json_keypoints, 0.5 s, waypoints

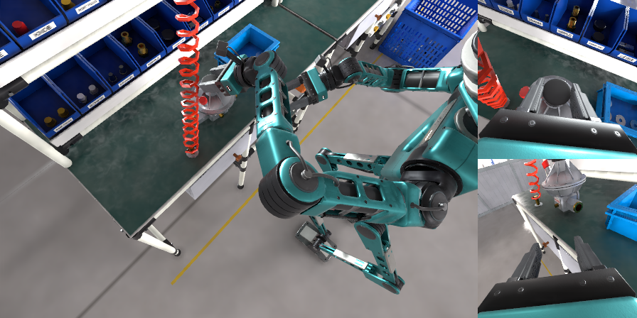R 462 82 248, 50 77 -40, 84 -54 0, 62. L 621 252 354, 75 20 -63, 25 -97 0, 49. Camera 244 585 944, 24 -32 -91, -74 -67 4
{"right": {"points": [403.0, -10.9, 295.4, 428.0, 103.9, 247.7, 496.8, 59.8, 247.6]}, "left": {"points": [530.5, 228.3, 429.4, 629.4, 218.6, 353.9, 612.1, 285.0, 353.9]}}

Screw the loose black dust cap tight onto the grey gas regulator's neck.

{"right": {"points": [382.4, -46.1, 305.9, 406.9, 68.8, 258.3, 475.8, 25.0, 258.1]}, "left": {"points": [578.6, 230.2, 417.2, 676.2, 246.9, 343.2, 649.2, 299.6, 343.2]}}
